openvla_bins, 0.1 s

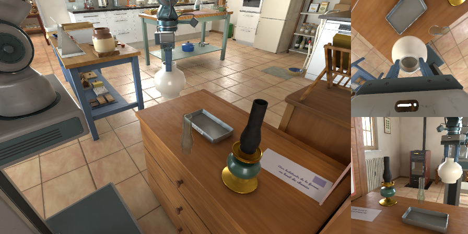R -24 -192 696, 1 82 57, -2 57 -82, 51. Camera 533, -1 -82 -57

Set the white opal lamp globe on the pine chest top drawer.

128 137 134 128 128 128 95
